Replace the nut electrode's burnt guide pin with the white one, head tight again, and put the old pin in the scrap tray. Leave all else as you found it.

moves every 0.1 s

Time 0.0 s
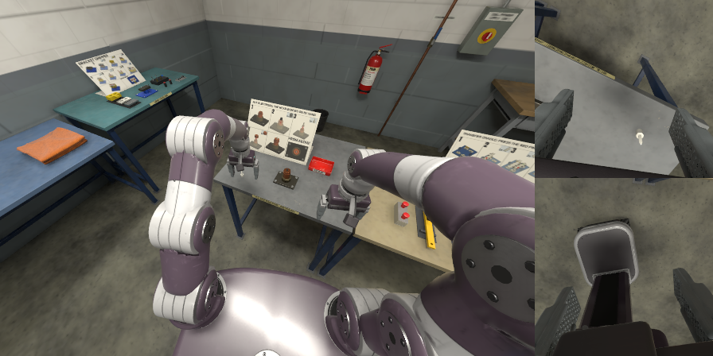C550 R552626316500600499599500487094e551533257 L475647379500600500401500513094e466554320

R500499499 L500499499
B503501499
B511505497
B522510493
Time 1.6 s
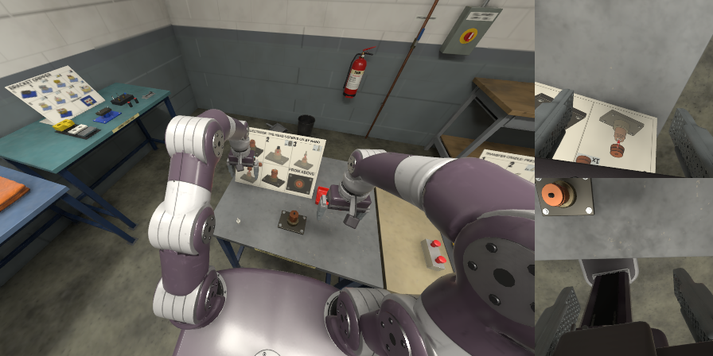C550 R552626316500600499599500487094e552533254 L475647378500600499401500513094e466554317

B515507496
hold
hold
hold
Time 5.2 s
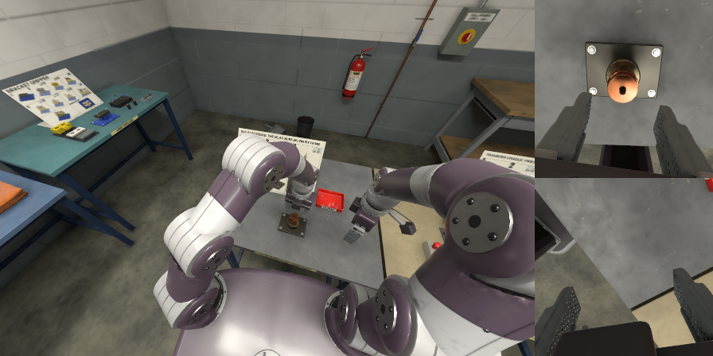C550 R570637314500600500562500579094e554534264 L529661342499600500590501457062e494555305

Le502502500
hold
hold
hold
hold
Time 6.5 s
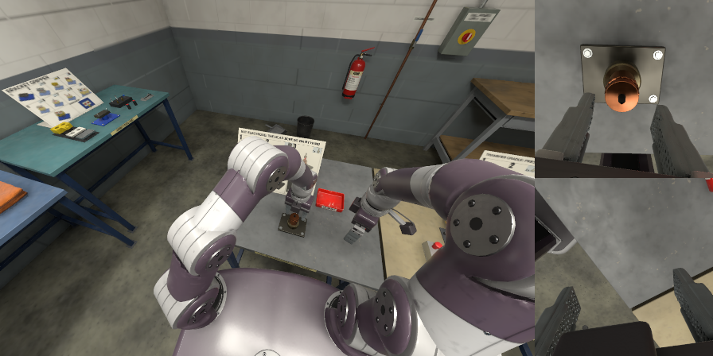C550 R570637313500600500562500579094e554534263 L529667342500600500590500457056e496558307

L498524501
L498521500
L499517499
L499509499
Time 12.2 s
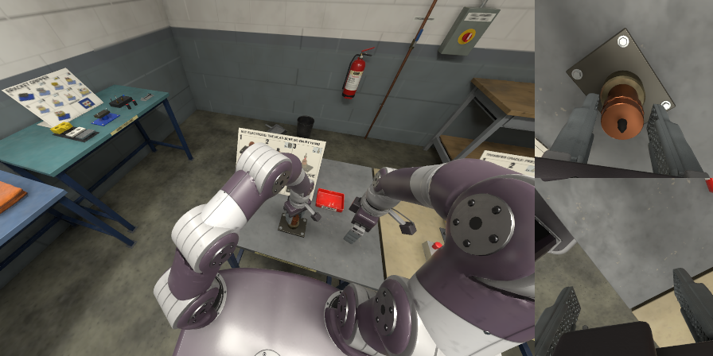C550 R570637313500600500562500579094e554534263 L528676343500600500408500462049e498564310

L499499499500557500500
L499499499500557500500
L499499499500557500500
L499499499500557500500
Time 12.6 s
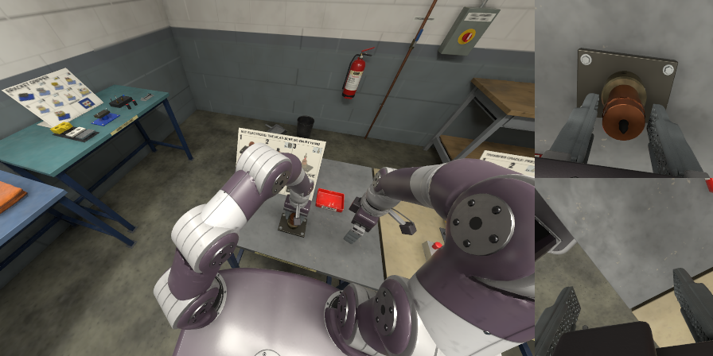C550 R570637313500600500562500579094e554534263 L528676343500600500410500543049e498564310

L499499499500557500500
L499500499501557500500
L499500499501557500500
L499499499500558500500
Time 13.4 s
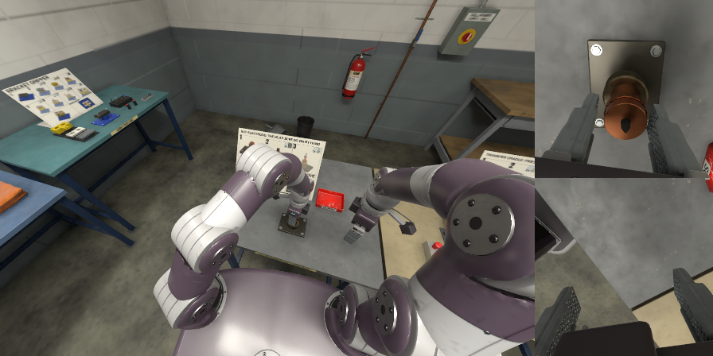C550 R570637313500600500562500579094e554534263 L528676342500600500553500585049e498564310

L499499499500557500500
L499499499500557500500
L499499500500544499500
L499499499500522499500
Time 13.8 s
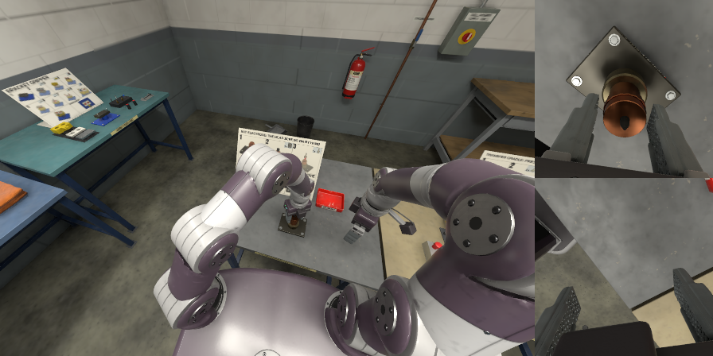C550 R570637313500600500562500579094e554534263 L528675342500600500597500524049e498564310

hold
hold
L499499499501500500477
hold
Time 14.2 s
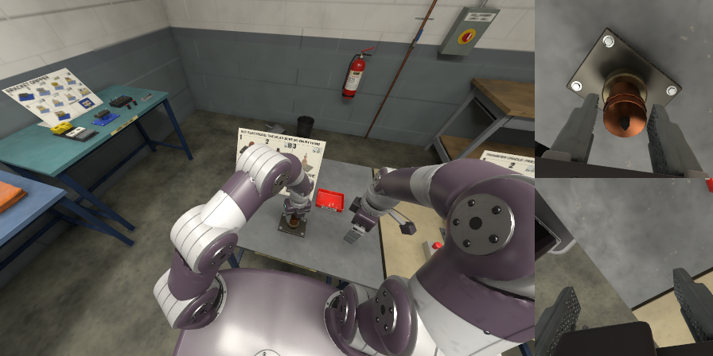C550 R570637313500600500562500579094e554534263 L529675342500600500598500519039e498564310

hold
hold
L499499499500487500500
L499499499499465500500
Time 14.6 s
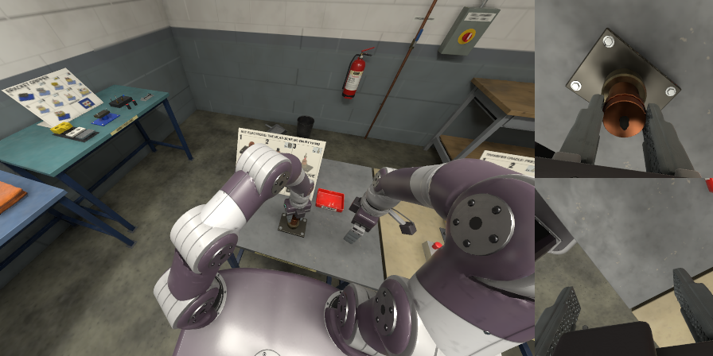C550 R570637313500600500562500579094e554534263 L529675342500600500597500525039e498564310

L498499499499449500500
Re500501500 L498499499500443500500e502498503
L498499499500443501500
L498499499499443500500
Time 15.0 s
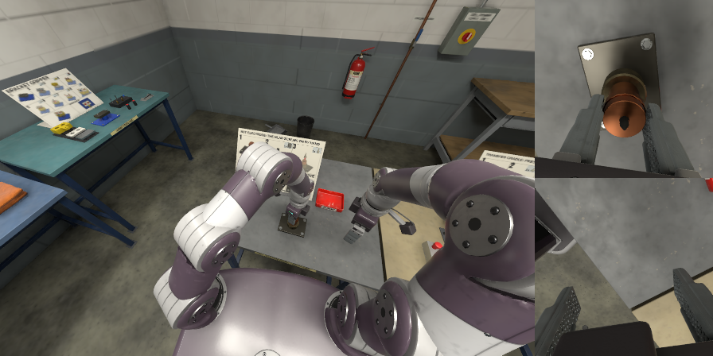C550 R570637313500600500562500579094e553534263 L528676343500600500551500586039e498564310

L498499498499443500500
L497499498499442500500
L497499498499443500500
L497499497499443500500
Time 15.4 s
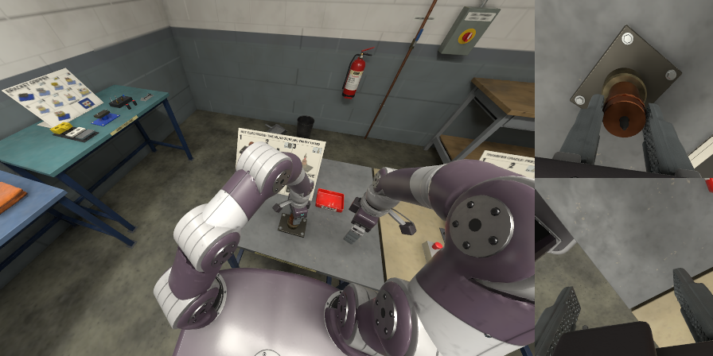C550 R570637313500600500562500579094e553534263 L529675343501600501470500595039e498564310

L497499497499443500500
L497499497499443500500
L498499497498443500500
L498499496498443500500
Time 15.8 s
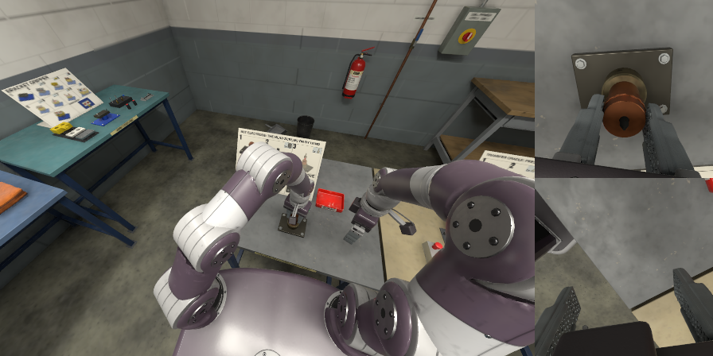C550 R570637313500600500562500579094e553534262 L528675343500600501409499542039e498564310

L498499496499442499500
L498499496499442499500
L499499496499443499500
L499499496499443499500
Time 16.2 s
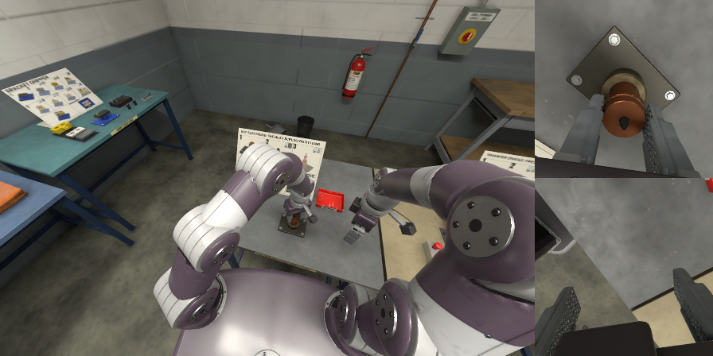C550 R570637313500600500562500579094e553534262 L528675343499600501408500460039e498564310

L499499496499443499500
L500499496499443499500
L500499497500443499500
L500499497500442499500
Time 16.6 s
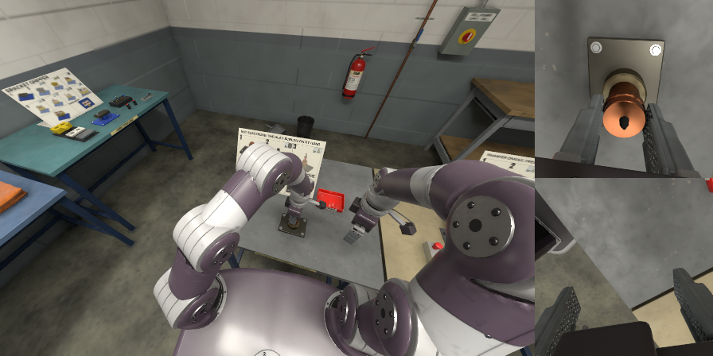C550 R570637313500600500562500579094e554534263 L528675343499600500468500405039e499564310

L500499497500443499500
L500499497500443499500
L500499498500455500500
L500499498500478500500
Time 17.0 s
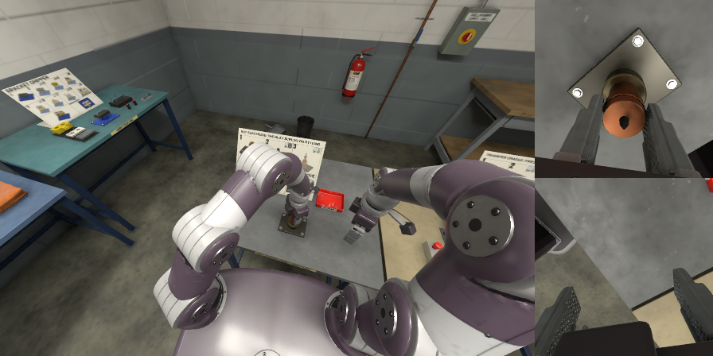C550 R570637313500600500562500579094e554534263 L528675343500600500544500410039e498564310

L500499498500494500500
hold
hold
L499499499
hold
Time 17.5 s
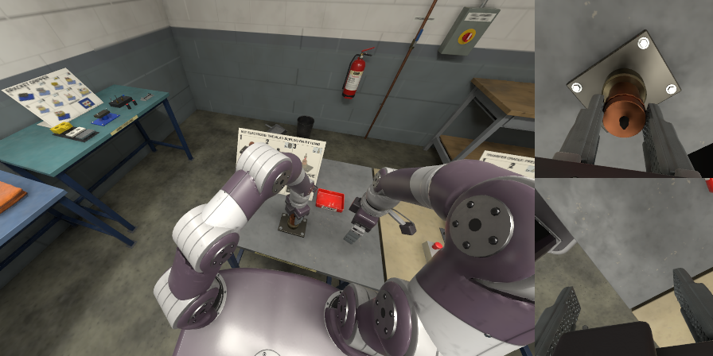C550 R570637313500600500562500579094e554534263 L528675343500600500549500413039e498564310

hold
L499499499500500500500
L499499499500500500514
L499499499500500500510
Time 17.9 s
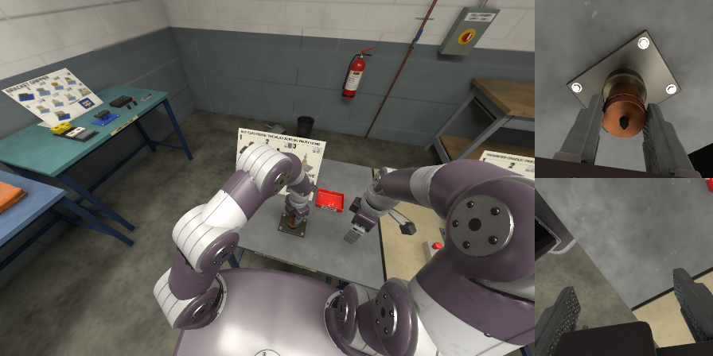C550 R570637313500600500562500579094e554534263 L528675343500600500549500413050e498564310

hold
hold
L500499499500509500500
L500499499500531500500
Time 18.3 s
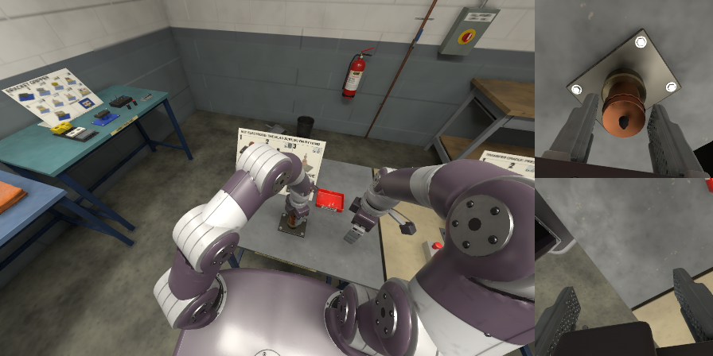C550 R570637313500600500562500579094e554534263 L528675343499600500539500408049e498564310

L500500499500549500500
L500500499500556499500
L499499499500557499500
L499498499500557500500
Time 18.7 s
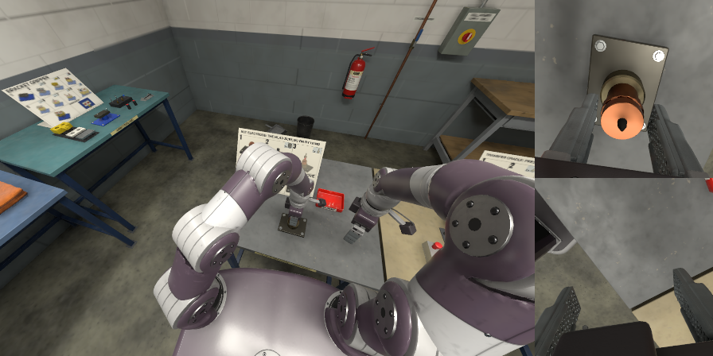C550 R570637313500600500562500579094e554534263 L528675343500600500461500408049e498564310

L499499499500557500500
L499499499500557500500
L499499499500557500500
L499499499500557500500
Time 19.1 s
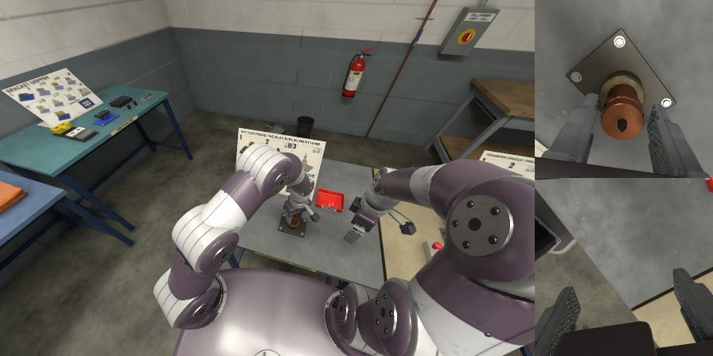C550 R570637313500600500562500579094e554534263 L528675342500600500405500468049e498564310

L499500499500558500500
L499499500500557500500
L499499499500557500500
L499499499500557499500
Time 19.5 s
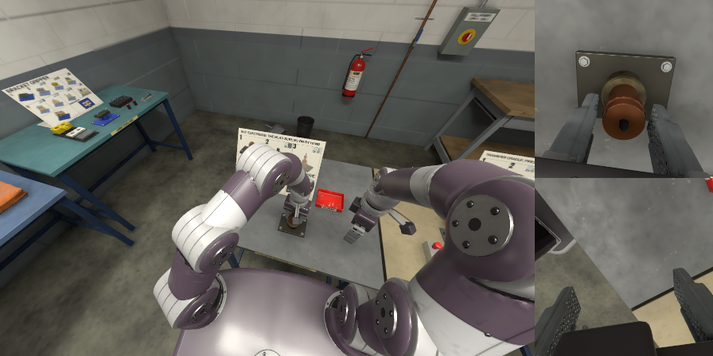C550 R570637313500600500562500579094e554534263 L528675342500600500413500549049e498564310

L499500499500557499500
L499499499501557500500
L499499499501557500500
L499499499500557500500
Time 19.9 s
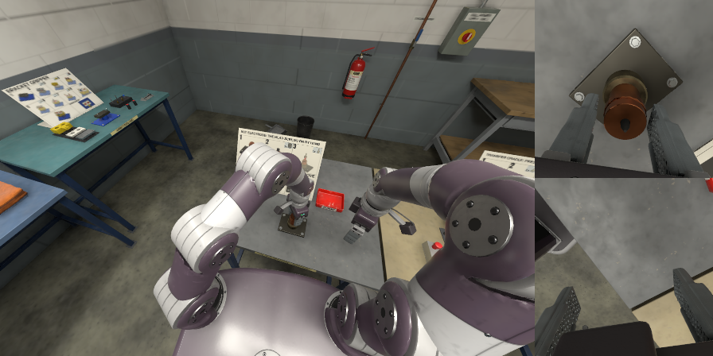C550 R570637313500600500562500579094e554534263 L528675343500600500478500597049e498564310

L499500499500557500500
L499499499501558500500
L499499499501557500500
L499499499501557500500
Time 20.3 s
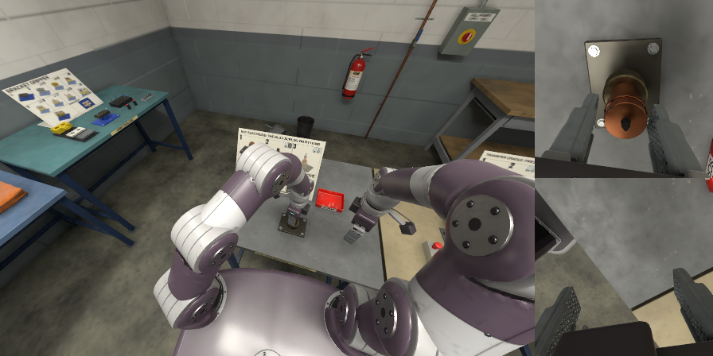C550 R570637313500600500562500579094e554534263 L528675343500600500558500582049e498564310

L499499499500557500500
L499499499500557500500
L499499500500549500500
L499499500501527500500
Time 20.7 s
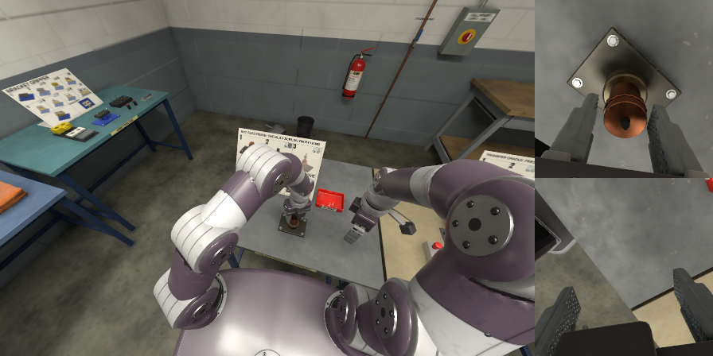C550 R570637313500600500562500579094e554534263 L528675343500600500598500521049e498564310

hold
hold
L500499499500500500477
hold
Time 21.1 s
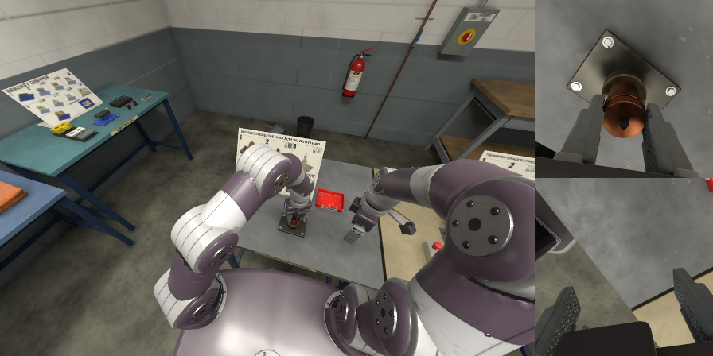C550 R570637313500600500562500579094e554534263 L529675343500600500598500519038e498564310

hold
hold
L499500499500491500500
L499499499500470500500
L499499499500451500500
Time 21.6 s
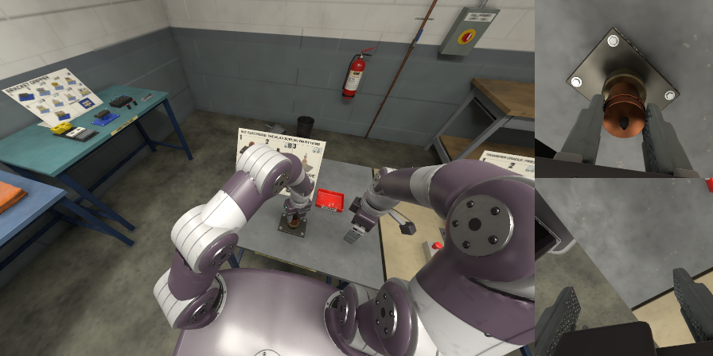C550 R570637313500600500562500579094e554534263 L529675343500600500593500537038e498564310

L498499499500444500500
L498499499500443500500
L498499498500443500500
L498499498500442499500
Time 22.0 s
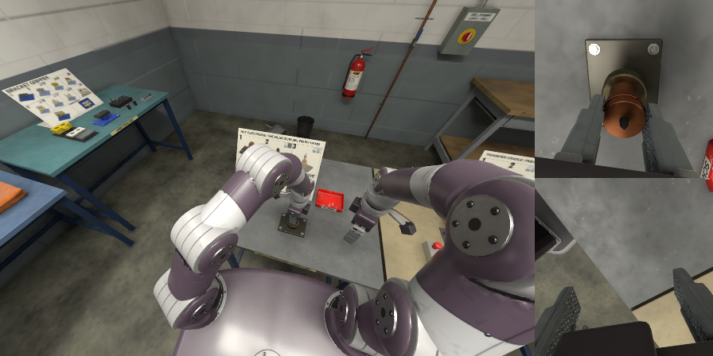C550 R570637313500600500562500579094e553534263 L528675343500600500536500593038e498564310

L498499498500442499500
L498499498500443500500
L498499498499443500500
L498499497499443500500
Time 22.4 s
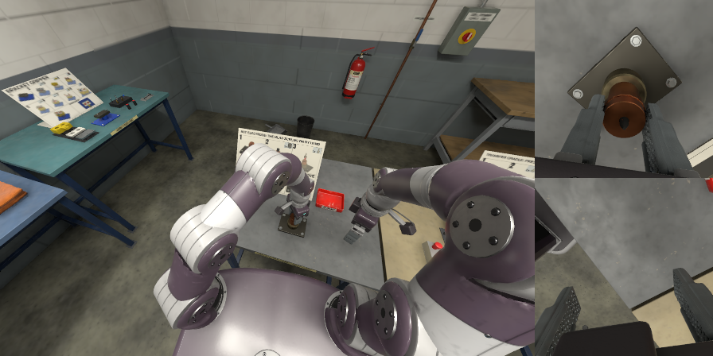C550 R570637313500600500562500579094e553534263 L529675343500600500455500589038e498564309

L498499497499443500500
L498499497499443500500
L498499497499442500500
L498499497499442500500
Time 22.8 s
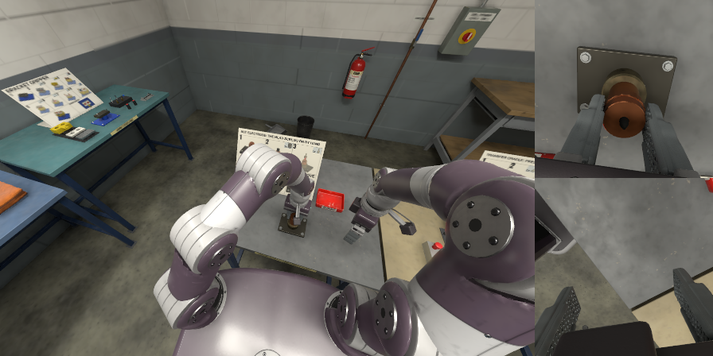C550 R570637313500600500562500579094e553534263 L528675343500600501403500526038e498564309

L499499497499443499500
L499499497499443499500
L499499497499443499500
L499499497500443499500
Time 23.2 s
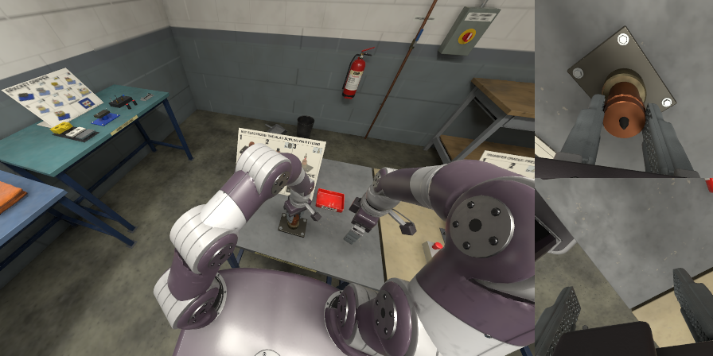C550 R570637313500600500562500579094e554534263 L528675343500600500416500445038e498564309

L499499497500443499500
L499499497500443499500
L500499497500443499500
L500499497500443499500
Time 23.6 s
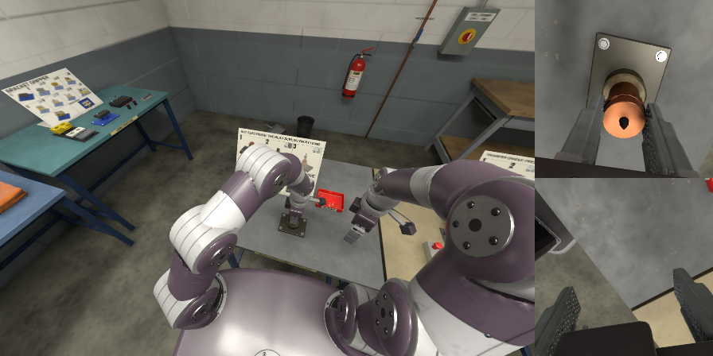C550 R570637313500600500562500579094e554534263 L528675343500600500484500401038e498564309

L500499498500442499500
L500499498500451499500
L500499498500473500500
hold
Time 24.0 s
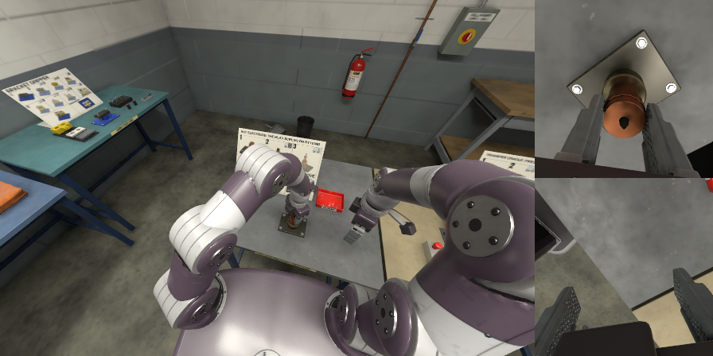C550 R570637313500600500562500579094e554534263 L528675343500600500547500412038e498564309

L500499498500499500500
hold
hold
L499499499500500500500
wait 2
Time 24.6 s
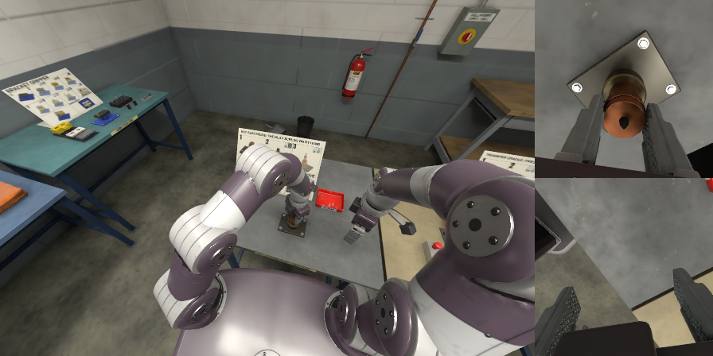C550 R570637313500600500562500579094e553534263 L528675343500600500549500413038e498564309

hold
L500499499500500500515
L500499499500500500511
hold
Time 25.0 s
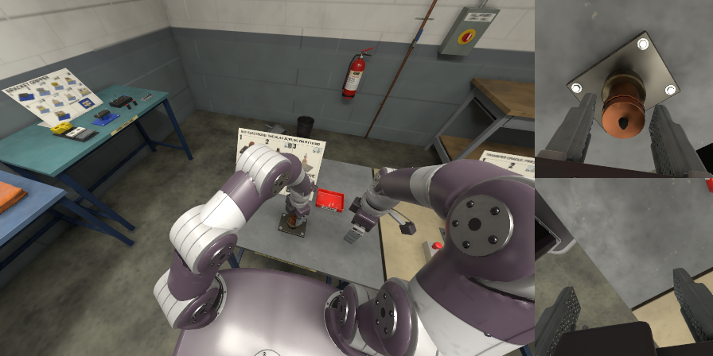C550 R570637313500600500562500579094e554534263 L529675343500600500549500413052e498564310

hold
L499499499500506500500
L499499499500526500500
L499500498500546500500
